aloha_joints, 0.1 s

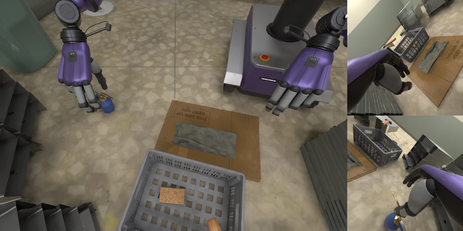R joints 24 62 -22 61 113 -37 -61, 688 -856 213, 3 8 -100, 96 27 5, 115, tips 26 11 218, 41 153 219, 11 153 219, -17 70 115, -37 68 104. L joints 50 17 -93 108 -14 -80 73, 540 -60 236, 17 4 -99, -92 37 -14, 32, tips 26 -53 218, 41 -111 220, 11 -112 219, -17 -70 115, -37 -68 104. Torso joints 134. Camera 1058 -383 803, -51 -15 -85, -27 96 0
[0.873, 0.304, -1.616, 1.891, -0.246, -1.404, 1.277, 0.19, 0.026, -0.053, 0.218, 0.041, -0.111, 0.220, 0.011, -0.112, 0.219, -0.017, -0.070, 0.115, -0.037, -0.068, 0.104, 0.411, 1.077, -0.388, 1.057, 1.969, -0.653, -1.062, 0.68, 0.026, 0.011, 0.218, 0.041, 0.153, 0.219, 0.011, 0.153, 0.219, -0.017, 0.070, 0.115, -0.037, 0.068, 0.104, 0.134]

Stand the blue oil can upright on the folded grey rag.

[0.873, 0.304, -1.616, 1.891, -0.246, -1.405, 1.277, 0.19, 0.027, -0.053, 0.218, 0.041, -0.111, 0.220, 0.011, -0.112, 0.219, -0.017, -0.070, 0.115, -0.037, -0.068, 0.104, 0.371, 1.089, -0.374, 1.078, 1.974, -0.609, -1.041, 0.68, 0.026, 0.011, 0.218, 0.041, 0.153, 0.219, 0.011, 0.153, 0.219, -0.017, 0.071, 0.115, -0.037, 0.068, 0.104, 0.134]
